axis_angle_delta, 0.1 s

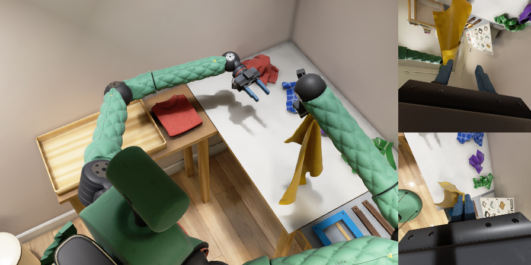R 715 -114 510, 42 4 -91, 86 -36 38, 3. L 836 165 261, -17 -97 -17, 99 -17 0, 50. Base. Camera -148 -445 1620, 40 41 -82, 67 -74 -4

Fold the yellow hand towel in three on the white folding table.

right position: 0.6 -0.4 2.8; rotation: 0.94 0.16 0.31 1.6; gripper: 0.0
left position: 0.0 0.0 0.0
base: 0.0 0.0 0.0
